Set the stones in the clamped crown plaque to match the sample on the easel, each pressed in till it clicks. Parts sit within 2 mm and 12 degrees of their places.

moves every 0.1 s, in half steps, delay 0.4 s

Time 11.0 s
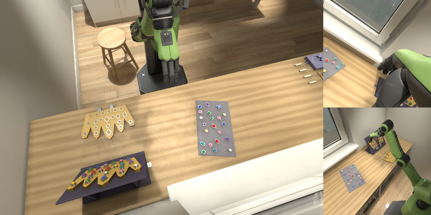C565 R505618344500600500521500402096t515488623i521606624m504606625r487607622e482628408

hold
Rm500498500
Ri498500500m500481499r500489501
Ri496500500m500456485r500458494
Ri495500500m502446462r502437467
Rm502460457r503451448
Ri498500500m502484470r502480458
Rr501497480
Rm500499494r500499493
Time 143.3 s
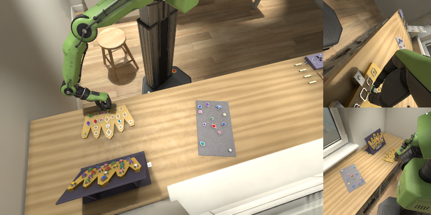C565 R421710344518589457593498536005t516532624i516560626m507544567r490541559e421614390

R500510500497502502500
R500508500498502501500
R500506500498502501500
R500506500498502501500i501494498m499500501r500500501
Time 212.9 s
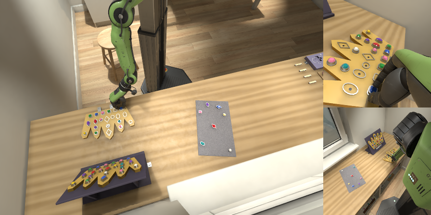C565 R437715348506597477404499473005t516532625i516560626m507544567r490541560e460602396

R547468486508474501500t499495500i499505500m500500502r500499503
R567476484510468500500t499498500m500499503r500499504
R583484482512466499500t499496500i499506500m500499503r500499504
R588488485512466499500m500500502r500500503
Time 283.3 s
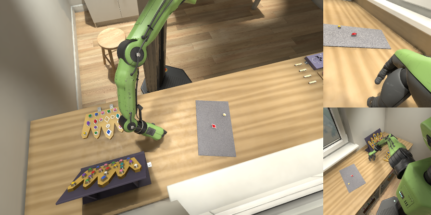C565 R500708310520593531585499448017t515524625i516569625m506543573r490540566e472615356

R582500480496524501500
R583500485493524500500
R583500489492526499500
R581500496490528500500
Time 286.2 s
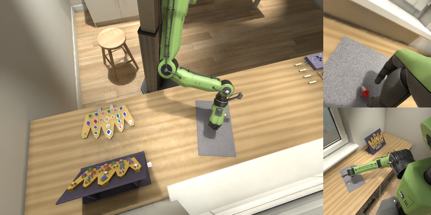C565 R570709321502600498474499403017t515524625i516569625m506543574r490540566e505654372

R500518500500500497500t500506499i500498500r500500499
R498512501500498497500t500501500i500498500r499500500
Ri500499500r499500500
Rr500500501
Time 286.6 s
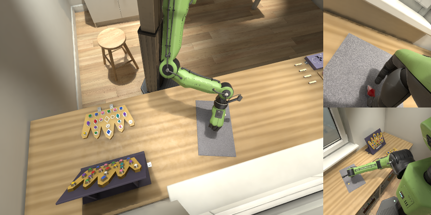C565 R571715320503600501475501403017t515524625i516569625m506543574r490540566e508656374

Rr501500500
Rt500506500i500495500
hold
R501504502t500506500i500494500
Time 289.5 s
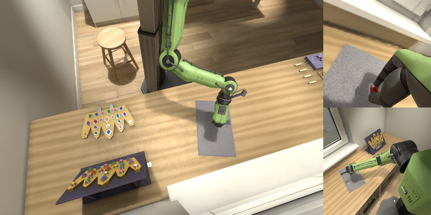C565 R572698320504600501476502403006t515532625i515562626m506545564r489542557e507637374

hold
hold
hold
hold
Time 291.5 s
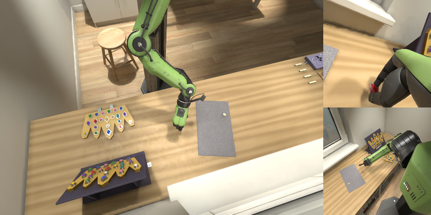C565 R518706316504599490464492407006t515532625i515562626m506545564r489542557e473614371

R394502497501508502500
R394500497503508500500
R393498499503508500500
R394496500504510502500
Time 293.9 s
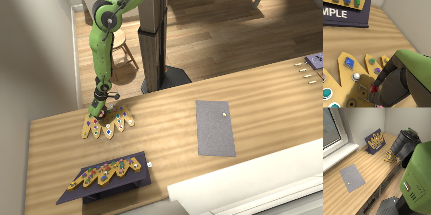C565 R417708332502600502435503424006t515533625i515562626m506545564r489542557e449596383

R500516500500500500500
R500514500
R502510499
R502508499500500500500
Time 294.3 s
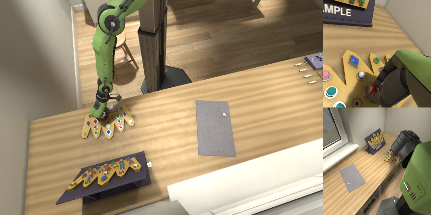C565 R419712331502600502436503423006t515533625i515562626m506545564r489542557e452602384

R500508500
R502508499
R502508499
hold
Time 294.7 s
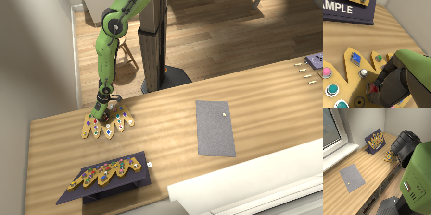C565 R419714331502600501437502423006t515532625i515562626m506545564r489542557e453605385

hold
R502500499499502498500
R503496498
R503498498499502498500
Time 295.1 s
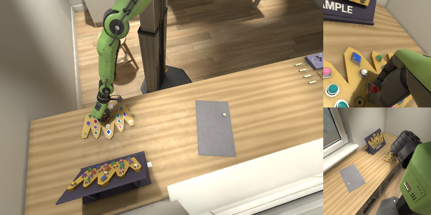C565 R419714331502600501437502423006t515532625i515562626m506545564r489542557e454606385

hold
R500502500
R500504500
R500508500
R503510500
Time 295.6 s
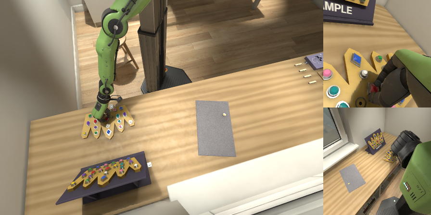C565 R419714330503600501435503424006t515532625i515562626m506545564r489542557e453605385

hold
hold
Rt502508498i501494499
R503504500t500503500i500498500
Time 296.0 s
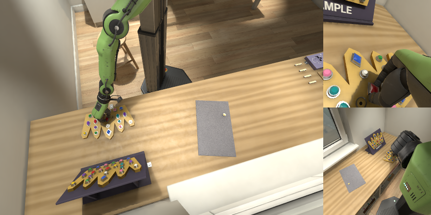C565 R419715330503600500435502424007t515532625i515562626m506545564r489542557e454607385

R503498500t500499500i500501500
R503488498t500498500i500502500
R515476487501494504500t501497499i500503499
R531466475500488507500t501496500i500504500
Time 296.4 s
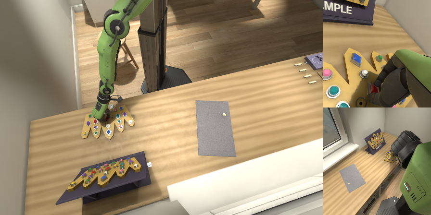C565 R419714330503600500435502424007t514532625i515562626m506545564r489542557e454606385

R559470465500484510500t501496500i500504500m500500502r500499504
R579478460498480511500t500499500i500499500m500497505r500499505
R594490469500478510500t500501500m500499504r500499506
R598500488501478509500r500499505
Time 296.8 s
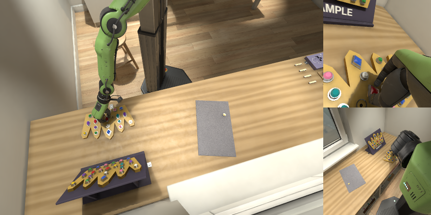C565 R421711328501600501438501422011t515529625i515565626m506545564r489542557e452600382

R590506509505480506500m500500502
R575506522507484503500t500501500m500500502
R550504525506488501500m500500502
R531504522506492501500m500500502
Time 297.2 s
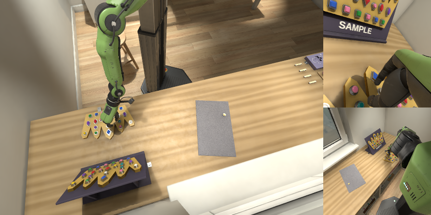C565 R441708321493600500451496413012t515528625i515565626m506543568r490540564e454594375

R515502514m500500502
Rm500500502
Rm500500502
Rm500500502
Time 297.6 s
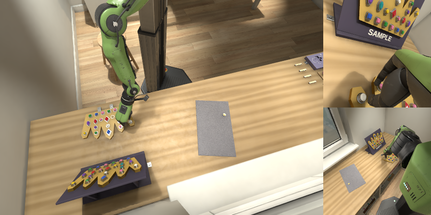C565 R452709326491599503460499408011t515529625i515565626m507543571r490540565e454594374

R500502500m500501502
R502508499
R502516499
R500512497
hold
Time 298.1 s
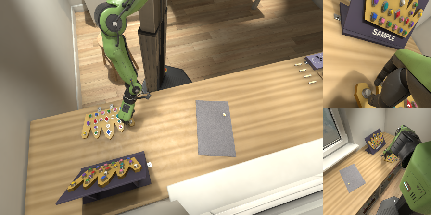C565 R453709327491599504460500408011t515529625i515565626m507543574r490540565e454594374

R502500499
Rt500506500i500495500
Ri500494500
Rt500506500i501494500
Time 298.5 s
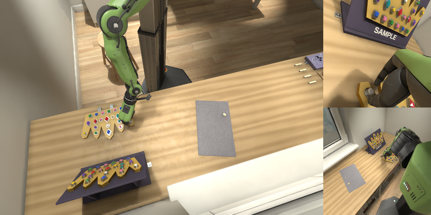C565 R453711326491600504460500408011t515529625i515565626m507544574r490540565e455596375

Rt500506500i501493500
Rt500506500i501494500
Rt500506499i501493499
Rt500503499i500496499
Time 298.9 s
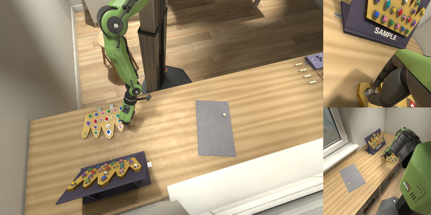C565 R453711326491600504460500408003t515534625i516559626m507544574r490540565e455597375

R500502500t500506498i501493498m500500499
R498506501t501510496i502490496m500500497r501500497
R498508501t501512496i502488496
R500508503m500500497r500500497
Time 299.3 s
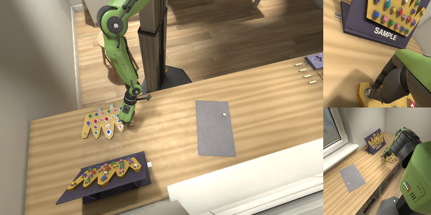C565 R453711326491600504460500408000t515540624i517553626m507544574r490540565e455597375

Rm500500497r500500497
R498506501m500500497
Rm500500497r500500497
Rm500500497r500501497
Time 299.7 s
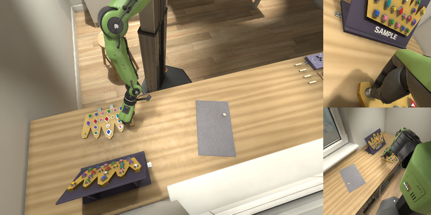C565 R453712326491600504460500408000t515541624i517551625m507544572r490540563e455598376

hold
R500504500t501506497i501494497m500500501r500500501
R500500500t500497499i499504499m500500505r500499505
R500488500t500491500i498511500m500500506r500499506
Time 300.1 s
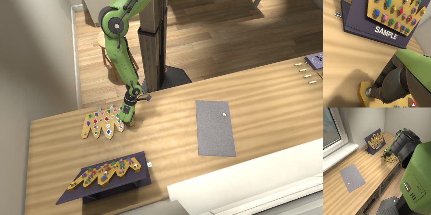C565 R453712326491599504460499408000t515541624i517551625m507544567r490540559e455598376

R506474501500498500500t500491501m500500506r500500506
R532474497501488504500i499507501m500500502
R563482491501478509500m499500501
R591492493501472509500
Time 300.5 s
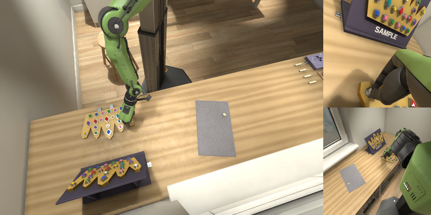C565 R453711326491600504460500408000t515536624i516558625m507544572r490540563e455597375

R606498497503470508500t500497500i500503500
R613502500504470505500t500494500i500506500
R613504502504470505500
R610504502502470503500
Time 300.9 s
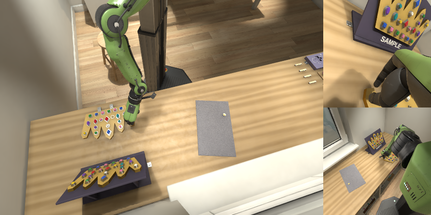C565 R468707325485599503476499403006t515532624i515562626m506544574r490540566e457593371

R609502500502470503500
R610502502502470503500
R610502505503470500500
R612500505503468500500
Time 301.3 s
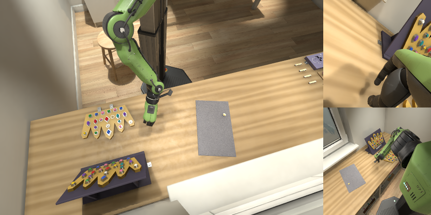C565 R488708325481598502495501400014t515526624i516567626m506544574r490540566e461600370

R612502508503468500500
R610500509503468500500
R607498511501468502500
R609498515500466500500
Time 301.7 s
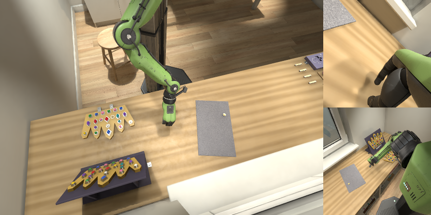C565 R512709326480598499517503402015t515526624i516567626m506544574r490540566e467609371

R609498517502466499500
R607498519499466498500
R606500517499466498500
R606502520497466500500
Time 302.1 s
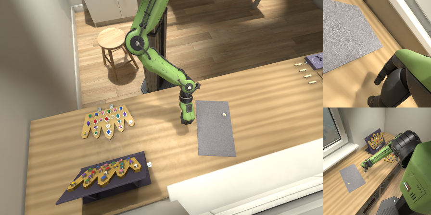C565 R535709328479598495540504408015t515526624i516567626m506544574r490540566e476620375

R607502521497464500500
R608502523494464499500
R605502525494464499500
R595504525494466499500
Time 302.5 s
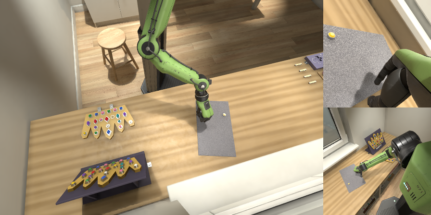C565 R558709331482598489562503421015t515526624i516567626m506544574r490540566e488630380

R582504522493470500500
R562504517496478501500
R542504514496484501500
R520504508
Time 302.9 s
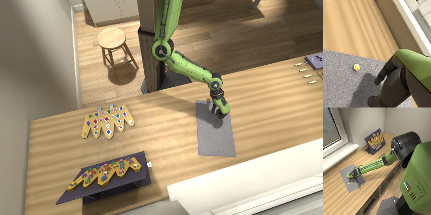C565 R582709337486597480581500442015t515526624i516567626m506544574r490540566e502637385

hold
hold
R500498500500500500500
hold
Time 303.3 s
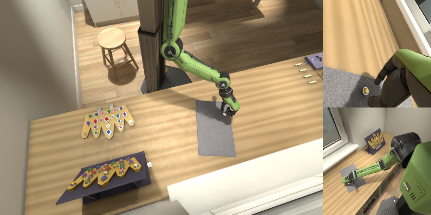C565 R590710339487596477587499450015t515526624i516567626m506544574r490540566e510640388

R500508500
R499522498
R499530498502500499500
R499526498
R498520501t500502500i499499500
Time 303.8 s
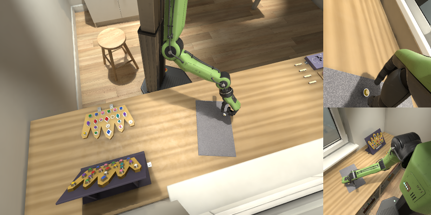C565 R590711339487596477587499450015t515526624i516567626m506544574r490540566e510640388

R500514500500498500500
R500510500
Ri500499500
hold
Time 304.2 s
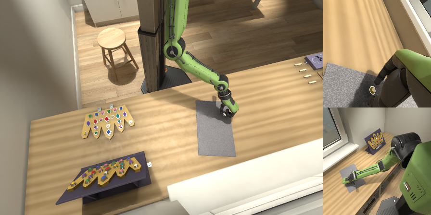C565 R590716338488597478587499450015t515526624i515567626m506544574r490540566e513640389

Rt501505500i501494500
Rt501506500
Ri501493500
Rt501506500i501492499
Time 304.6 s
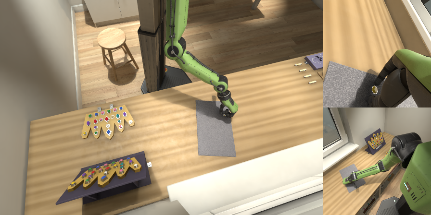C565 R590717338488597477587499451014t514526625i515566626m506544574r490540566e513640389

R497504502t500505500i501491499
Rt500505500i501491499
Rt500503498i501494498
Rt501508497i502490496m500500497r500500497
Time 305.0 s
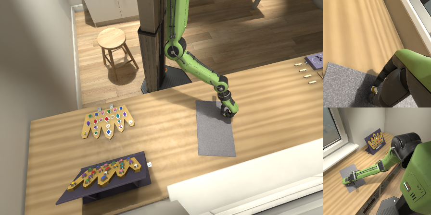C565 R590716338489597477587499451005t515533625i515561626m506544574r490540566e513640389

hold
R497502502t501510497m501500497r500500497
R497488502t501509498i501491498m501500497r500500497
R491470501500504500500
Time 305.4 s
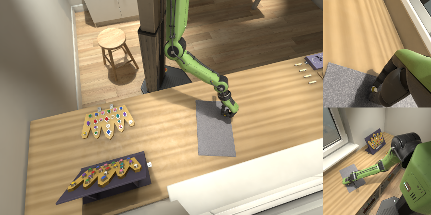C565 R590717338488597477587499451004t515533624i516559626m506544572r490540564e513640389

R471460491500512500500t501507498i501492498m500500497r500500497
R444464481503522500500t501506498i501494498m500500497r500501498
R422474475504528502500m500500498
R410486474505530504500r500501500
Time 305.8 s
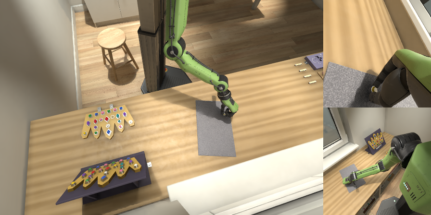C565 R589714338488597477587499450004t515533625i516559626m507544569r490540561e511640389

R402494474504530505500m500500501
R401498476502528506500
R399502477502526506500
R396504479501526504500
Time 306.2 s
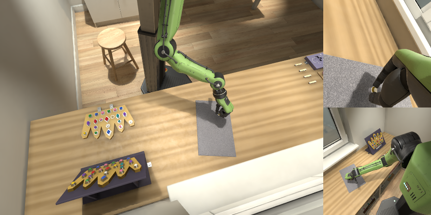C565 R574708334483597482576502435004t515533624i516559626m507544567r490541559e498635383

R396502479499526506500
R397500481499526506500
R398500482497526507500
R397502483497526507500
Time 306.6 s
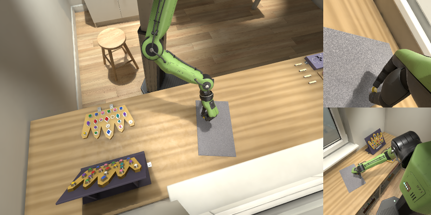C565 R552708329477596488561505421004t515533624i516559626m507544568r490541559e485627378

R397502483497526507500
R398500485496526505500
R399498489496526505500
R399498494496524505500
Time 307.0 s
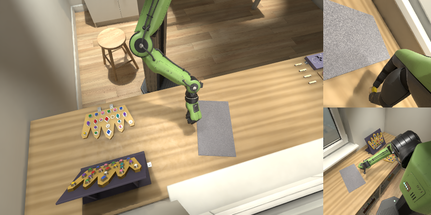C565 R530708326471595492545506411004t515533624i516559626m507544568r490541559e475618374

R398498495495524506500
R399498497495526506500
R398496495494526505500
R396496496494524505500
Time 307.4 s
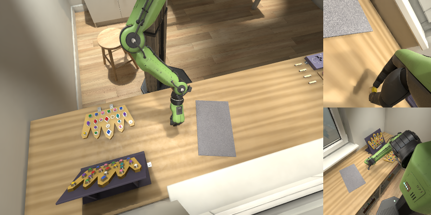C565 R508708323466594495528505404004t515533624i516559626m507544568r490541559e468609371

R396496499494524505500
R396494503494524502500
R397494508494524502500
R398496509494524502500t502507499r500500501
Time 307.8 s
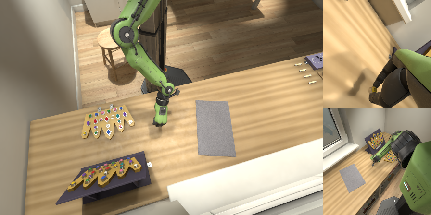C565 R483707322462593498507501400004t515533624i516559626m507544568r490541559e463602370

R398498512494526502500
R397498515493526500500
R398498519493526497500
R399498524493526497500
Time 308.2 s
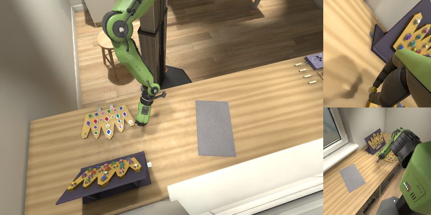C565 R461706324461592501489497401004t516533625i516559626m507544568r490541560e458597371

R407500528495526496500
R418504530495524494500
R437506529497518492500
R458504523498514494500
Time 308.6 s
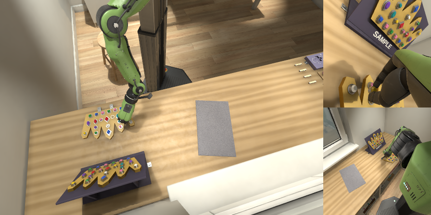C565 R442706328463593504472493404004t516533625i516559626m507544568r490541560e454595376

R479502515
hold
hold
hold
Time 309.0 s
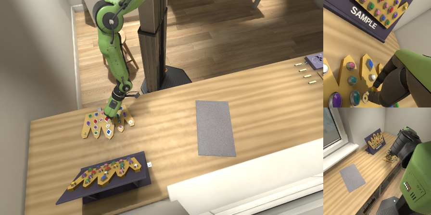C565 R428707333468595506459492409004t516533625i516559626m507544568r490541560e450595380

R497510500505498489500
R494520499507496483500
R494522499506496488500
R497518500t500507498
R500514500
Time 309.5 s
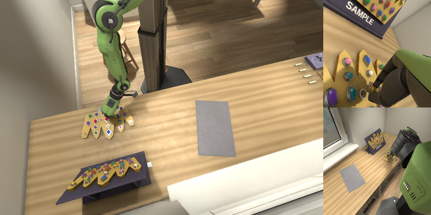C565 R427708334471595507458494409004t516533625i516559626m507544568r490541560e450595381

R500512500
R500510500
R500508500
R501508502
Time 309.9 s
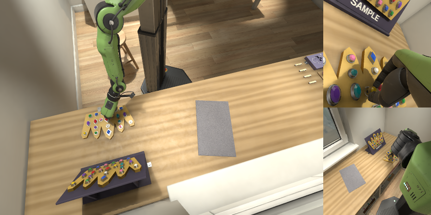C565 R427712334476597510459499409004t516533625i516560626m507544568r490541560e451599382

R500506500
hold
hold
Rt500504499i501495499
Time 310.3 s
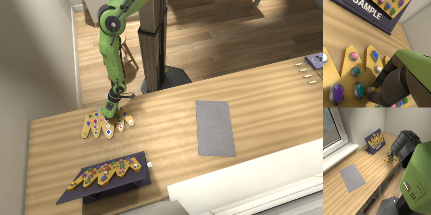C565 R427714334476597510459499409004t516533625i516560626m507544568r490541560e452602383

R500498500t500501500i500498500
R500488500t500499500i500501500
R500478497t500498500i500502500
R498470487495502506500t500496500i500503500
